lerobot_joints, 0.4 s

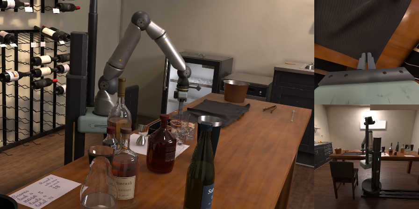R joints 26 19 27 124 -13 39 16, 441 -16 792, 0 0 -100, -11 -99 0, 5. Torso joints 370. Base. Camera 69 -2072 1331, 11 97 -24, 99 -10 8
{"j1.pos": 25.8, "j2.pos": 18.7, "j3.pos": 26.6, "j4.pos": 124.4, "j5.pos": -12.7, "j6.pos": 39.5, "j7.pos": 15.7, "grip.pos": 5, "t1.pos": 369.8, "forward.pos": 0.0, "left.pos": 0.0, "turn_left.pos": 0.0}

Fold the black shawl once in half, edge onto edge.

{"j1.pos": 25.7, "j2.pos": 19.0, "j3.pos": 26.3, "j4.pos": 125.0, "j5.pos": -13.0, "j6.pos": 38.6, "j7.pos": 16.0, "grip.pos": 7, "t1.pos": 369.8, "forward.pos": 0.0, "left.pos": 0.1, "turn_left.pos": 0.0}
